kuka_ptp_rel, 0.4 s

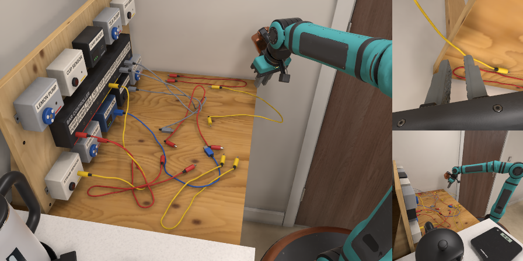R joints 80 -12 117 4 53 -10, 167 -539 80, 12 -37 -92, 95 31 0, 18. Camera 555 428 738, -13 -75 -65, -98 18 -1

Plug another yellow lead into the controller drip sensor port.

PTP_REL {A1 1.77, A2 1.21, A3 0.47, A4 12.79, A5 -4.99, A6 -21.11}
